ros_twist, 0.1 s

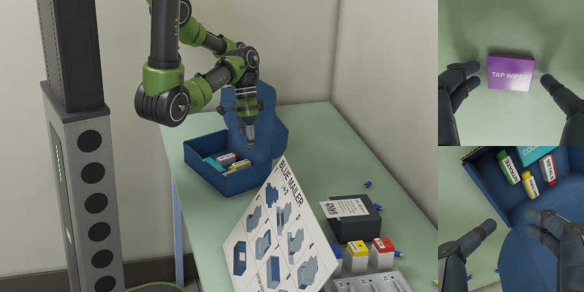R 347 -93 171, 16 22 -96, 27 93 26, 37, tips 0 -28 146, 12 26 147, -12 27 146. L 508 270 25, -1 0 -100, -24 -97 0, 79, tips 0 48 145, 12 -47 147, -12 -48 147. Base. Camera -442 -1515 1043, 38 79 -48, 90 -44 0

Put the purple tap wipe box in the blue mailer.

right_twist: {linear: {x: -0.058, y: -0.162, z: 0.105}, angular: {x: 0.27, y: -0.20, z: -0.92}}
right_gripper: {position: 0.039}
right_thumb: {thumb_x: 0.000, thumb_y: -0.010, thumb_z: 0.000}
right_index: {index_x: 0.000, index_y: 0.000, index_z: 0.000}
right_middle: {middle_x: 0.000, middle_y: 0.000, middle_z: 0.000}
left_twist: {linear: {x: -0.001, y: 0.002, z: -0.009}, angular: {x: 0.00, y: 0.00, z: 0.00}}
left_gripper: {position: 0.070}
left_thumb: {thumb_x: 0.000, thumb_y: -0.014, thumb_z: 0.000}
left_index: {index_x: 0.000, index_y: 0.013, index_z: 0.000}
left_middle: {middle_x: 0.000, middle_y: 0.012, middle_z: 0.000}
cmd_vel: {linear: {x: 0.000, y: 0.000}, angular: {z: 0.00}}
